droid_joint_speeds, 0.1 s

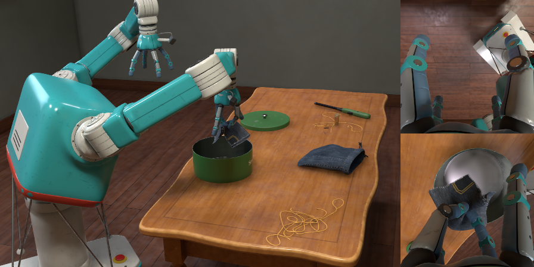R joints 140 59 -101 95 -62 82 119, 550 -158 164, 1 0 -100, -50 87 0, 0, tips 0 -6 123, 80 0 120, 0 7 123, -80 0 120. L joints 128 56 -49 107 -57 116 2, 410 139 302, 0 0 -100, 0 -100 0, 126, tips 0 73 123, 73 0 123, 0 -73 123, -73 0 123. Torso joints 43. Camera -178 -1606 776, 37 85 -37, 91 -42 -5

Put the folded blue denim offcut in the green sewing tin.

[0.02, -0.09, 0.02, 0.02, 0.01, -0.02, 0.11, 1.00, 0.000, 0.000, 0.000, 0.000, 0.000, 0.000, 0.000, 0.000, 0.000, 0.000, 0.000, 0.000, 0.00, 0.01, 0.00, 0.00, 0.00, 0.00, 0.00, 0.00, 0.000, 0.000, 0.000, 0.000, 0.000, 0.000, 0.000, 0.000, 0.000, 0.000, 0.000, 0.000, 0.000]
